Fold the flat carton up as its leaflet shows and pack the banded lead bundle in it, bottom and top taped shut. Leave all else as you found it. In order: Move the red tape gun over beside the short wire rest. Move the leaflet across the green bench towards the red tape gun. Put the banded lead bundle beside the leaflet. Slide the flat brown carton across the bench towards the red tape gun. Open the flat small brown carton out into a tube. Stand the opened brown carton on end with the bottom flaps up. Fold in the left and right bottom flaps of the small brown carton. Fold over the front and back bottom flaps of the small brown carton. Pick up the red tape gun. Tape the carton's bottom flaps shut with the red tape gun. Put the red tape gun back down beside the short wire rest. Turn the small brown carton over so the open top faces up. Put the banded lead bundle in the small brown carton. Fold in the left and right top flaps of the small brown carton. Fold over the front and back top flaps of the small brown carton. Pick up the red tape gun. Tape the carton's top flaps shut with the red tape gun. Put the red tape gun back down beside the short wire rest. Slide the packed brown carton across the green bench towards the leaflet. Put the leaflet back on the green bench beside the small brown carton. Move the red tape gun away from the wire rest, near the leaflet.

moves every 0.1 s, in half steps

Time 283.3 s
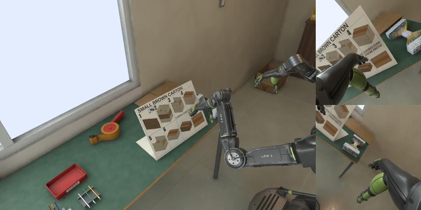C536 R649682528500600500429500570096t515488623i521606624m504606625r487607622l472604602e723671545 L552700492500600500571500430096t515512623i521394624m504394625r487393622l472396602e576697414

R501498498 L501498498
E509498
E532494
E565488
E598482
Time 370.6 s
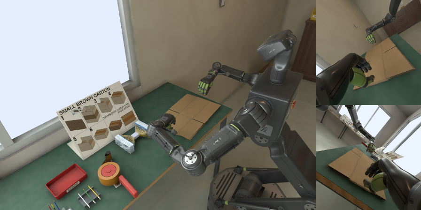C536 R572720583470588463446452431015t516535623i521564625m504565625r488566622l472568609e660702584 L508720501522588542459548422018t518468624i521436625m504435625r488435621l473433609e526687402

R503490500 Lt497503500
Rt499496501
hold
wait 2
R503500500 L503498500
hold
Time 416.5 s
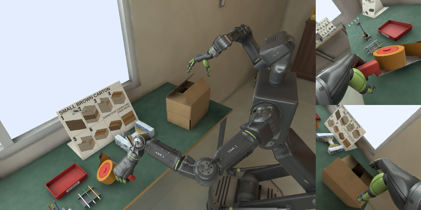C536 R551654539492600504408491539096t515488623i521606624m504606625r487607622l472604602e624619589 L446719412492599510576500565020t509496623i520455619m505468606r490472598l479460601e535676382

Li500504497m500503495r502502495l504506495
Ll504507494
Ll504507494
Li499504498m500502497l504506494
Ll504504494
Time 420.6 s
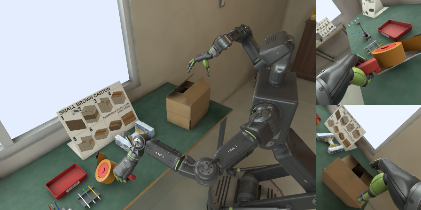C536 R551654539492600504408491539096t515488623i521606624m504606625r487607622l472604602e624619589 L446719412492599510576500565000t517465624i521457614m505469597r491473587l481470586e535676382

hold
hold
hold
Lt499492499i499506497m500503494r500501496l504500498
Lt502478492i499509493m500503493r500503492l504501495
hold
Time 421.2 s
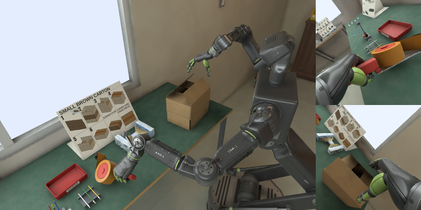C536 R551654539492600504408491539096t515488623i521606624m504606625r487607622l472604602e624619589 L446719412492599510576500565000t517465625i521456615m505468598r491473587l481470586e535676382

hold
hold
hold
Li499511493
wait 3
Lt500489497i499507497m500499497r500500497l503498499
Lt502479492i499509493m500504492r501503492l504502494
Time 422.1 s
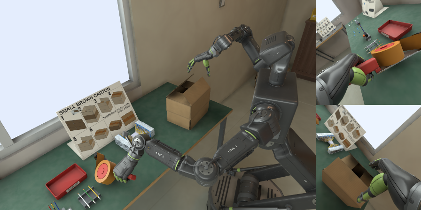C536 R551654539492600504408491539096t515488623i521606624m504606625r487607622l472604602e624619589 L446719412492599510576500565000t517463624i521455615m505468597r491472586l480469585e535676382

hold
Ll504503494
hold
hold
Ll504501496
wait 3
Ll504502495
Lt502477491m500504492r500503491l504502494
hold
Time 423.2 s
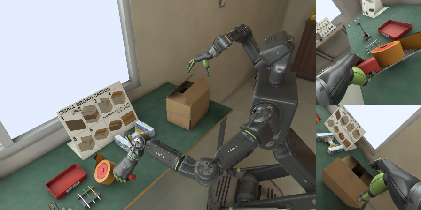C536 R551654539492600504408491539096t515488623i521606624m504606625r487607622l472604602e624619589 L446719412492599510576500565000t517463624i521455614m505468595r492472585l480470584e535676382

hold
Li499510493
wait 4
Lt500487496i499507498m501500496r500500496l503499498
Lt502478491i499509493m501504492r500503492l504502494
hold
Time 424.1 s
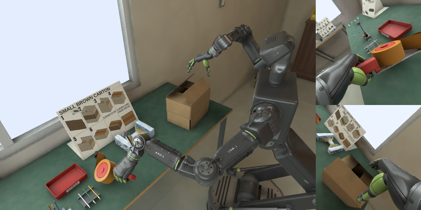C536 R551654539492600504408491539096t515488623i521606624m504606625r487607622l472604602e624619589 L446719412492599510576500565000t517463624i521455615m505468594r491472584l480470584e535676382

Li498509492m500505492
Ll504502495
hold
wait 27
Lt500487495i499507498m500500496r500500496l503499498
Lt497514500i499509493m500504492r500503491l504502494
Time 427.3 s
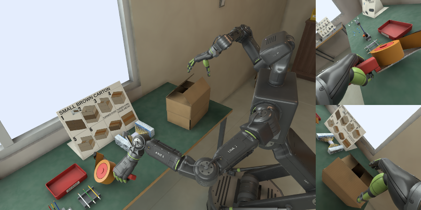C536 R551654539492600504408491539096t515488623i521606624m504606625r487607622l472604602e624619589 L446719412492599510576500565000t517462624i521454614m505468594r491472584l480470584e535676382

Lt495521502
Lt495524501
Lt495524500i500501500r500502493
Lt497517498i500503497
Lt498508499i499504496
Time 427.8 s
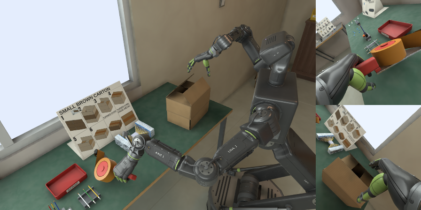C536 R551654539492600504408491539096t515488623i521606624m504606625r487607622l472604602e624619589 L446719412492599510576500565011t511493625i520463608m505470589r491474581l480471582e535676382

Li499505494m500502495
Li500503497
hold
hold
hold
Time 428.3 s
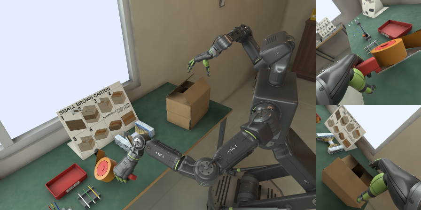C536 R551654539492600504408491539096t515488623i521606624m504606625r487607622l472604602e624619589 L446719412492599510576500565012t510495624i520465605m505471588r491474581l481471581e535676382

hold
hold
L503498501
L503502501
L503504501
L503506501
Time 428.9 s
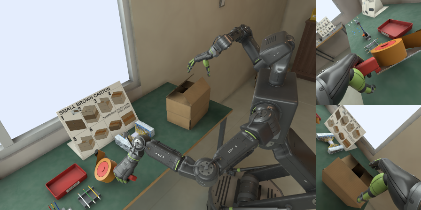C536 R551654539492600504408491539096t515488623i521606624m504606625r487607622l472604602e624619589 L446720412492599510576500565012t510495624i520465605m505471588r491474581l481471581e535677382

L503506501
L503504501
L503504501
L503506501
L503506501
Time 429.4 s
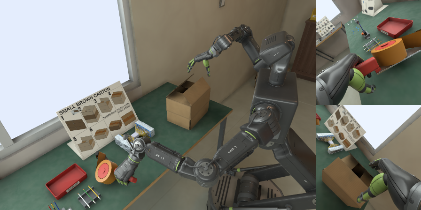C536 R551654539492600504408491539096t515488623i521606624m504606625r487607622l472604602e624619589 L446723412492599510576500565012t510495624i520465605m505471588r491474581l481471581e535678382

L503504501
L503504501
L502506499
Lt494499499
Li500503497m500502496r500501494l504501496
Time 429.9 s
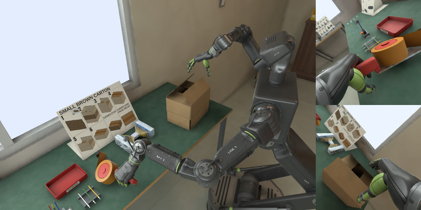C536 R551654539492600504408491539096t515488623i521606624m504606625r487607622l472604602e624619589 L446726411491599510576500565010t507494624i520467603m505471587r491474580l481472581e536679382

Li500504496m500502495
Li500504495l504501496
Lm500501495r500501494l504501496
Li499500497m500498497r500499497l503498498
Li499501496m500500495r500501494l504501495
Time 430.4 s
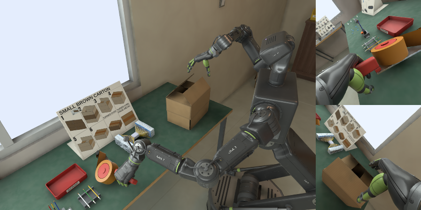C536 R551654539492600504408491539096t515488623i521606624m504606625r487607622l472604602e624619589 L446726411491599510576500565009t505494623i519468600m505471586r492474580l481471580e536679382

Li498502495
Li497505492
Li497506491
hold
Lr500500495
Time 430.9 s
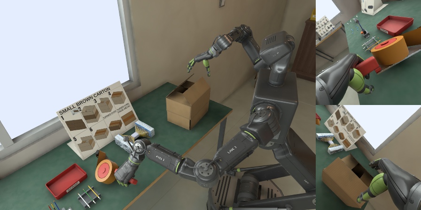C536 R551654539492600504408491539096t515488623i521606624m504606625r487607622l472604602e624619589 L446726411492599510576500565008t505494623i517469596m505472584r492475578l481472579e536679383

hold
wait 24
L503496501
L503500501
L503504501
L501506502
